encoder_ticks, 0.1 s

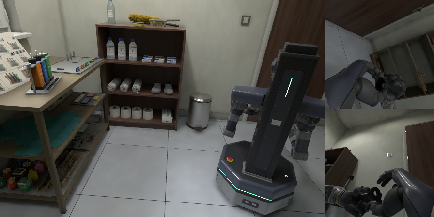R joints 48 11 -52 84 128 -61 -89, 484 -26 438, 32 93 -17, 29 7 95, 53, tips 14 13 124, 24 81 125, 6 81 125, -10 40 66, -22 39 60. L joints 14 19 -12 81 91 -74 27, 493 7 436, -31 -94 17, -91 34 25, 28, tips 15 -26 124, 23 -70 125, 6 -70 125, -10 -43 56, -22 -42 51. Torso joints 18. Base. Camera -1315 225 1199, 83 34 -45, 40 -92 5
2594,2172,1457,2999,3508,1352,1034,53,14,13,124,24,81,125,6,81,125,-10,40,66,-22,39,60,2203,2263,1908,2966,3080,1204,2359,28,15,-26,124,23,-70,125,6,-70,125,-10,-43,56,-22,-42,51,18,0,0,2048

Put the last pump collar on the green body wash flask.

2567,2177,1456,2992,3523,1375,1014,53,14,13,124,24,81,125,6,81,125,-10,41,66,-21,39,60,2203,2263,1908,2966,3080,1204,2359,13,16,-40,120,22,-62,124,6,-63,123,-10,-42,56,-22,-42,51,18,0,0,2048
